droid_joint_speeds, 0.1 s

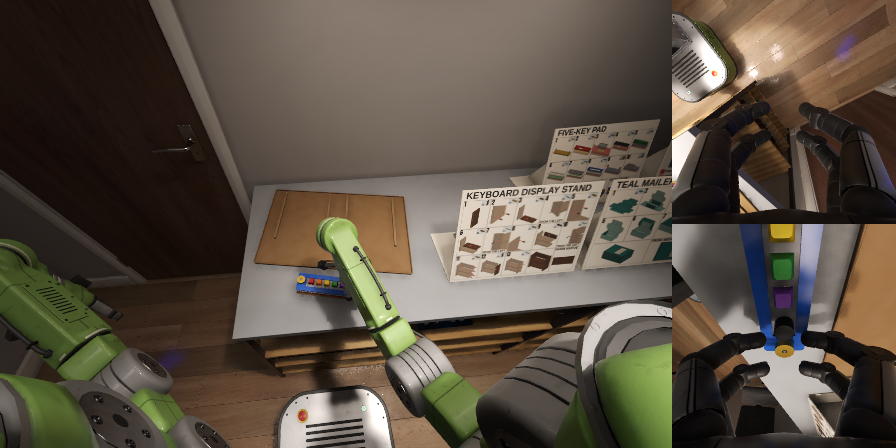R joints -24 -16 53 70 94 161 139, 421 -110 58, -6 -28 -96, 98 -21 0, 33, tips 18 -24 130, 18 25 130, -18 24 131, -18 -24 131. L joints 50 -8 72 50 119 149 -53, 363 535 139, 0 0 -100, 54 84 0, 31, tips 18 23 147, 18 -23 147, -18 -24 146, -18 23 146. Torso joints 727. Base. Head -6 52. Camera 108 -5 766, 61 -6 -79, -10 -100 0

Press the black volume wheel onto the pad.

[0.00, -0.42, 1.15, -0.68, -0.24, 0.24, -0.25, 0.74, 0.000, 0.000, 0.000, 0.000, 0.000, 0.000, 0.000, 0.000, 0.000, 0.000, 0.000, 0.000, 0.00, 0.00, 0.00, 0.00, 0.00, 0.00, 0.00, 0.75, 0.000, 0.000, 0.000, 0.000, 0.000, 0.000, 0.000, 0.000, 0.000, 0.000, 0.000, 0.000, 0.000, 0.000, 0.000, 0.00, 0.00, 0.00]
